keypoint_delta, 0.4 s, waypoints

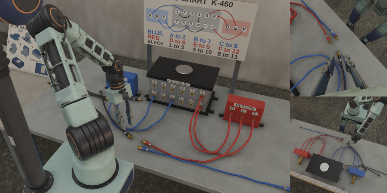R -84 845 911, 18 96 -20, -74 0 -68, 31. Base. Camera 1782, 0 61 80, 100 0 0

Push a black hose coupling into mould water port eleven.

R495564496496502508499502505 B500500500
